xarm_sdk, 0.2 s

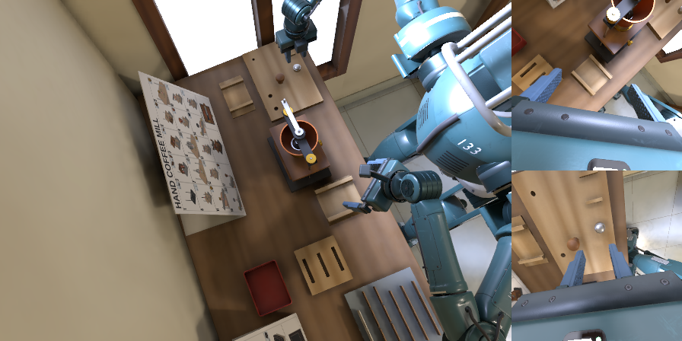R 287 -451 123, 0 0 -100, -100 -1 0, 40. L 317 17 238, 28 -41 -87, -82 -58 0, 110. Base. Camera 576 215 1241, -3 -31 -95, -93 37 -9
right.set_servo_cartesian([287.3, -451.2, 123.4, -179.8, 0.3, -89.7])
right.set_gripper_position(309)
left.set_servo_cartesian([317.2, 17.3, 238.0, 179.8, -29.8, -54.7])
left.set_gripper_position(850)
base.move(0.0, 0.0, 0.0)

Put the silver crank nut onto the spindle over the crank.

right.set_servo_cartesian([283.4, -460.7, 94.4, -179.7, 0.1, -89.7])
left.set_servo_cartesian([317.2, 17.3, 237.6, 179.8, -29.8, -54.7])
base.move(0.0, -0.2, 0.0)
